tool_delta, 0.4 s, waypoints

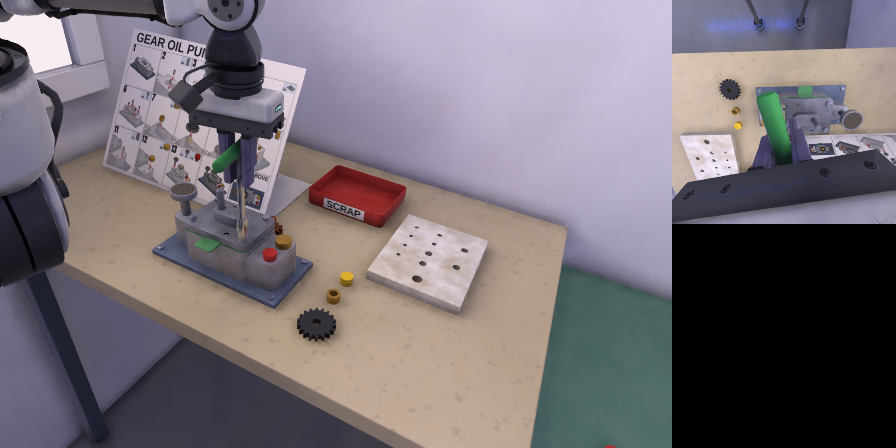R -111 319 551, -1 100 -1, -96 -1 28, 16. Base. Camera 517, 4 58 81, 100 -7 0

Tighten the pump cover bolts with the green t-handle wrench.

R502499501500501501484
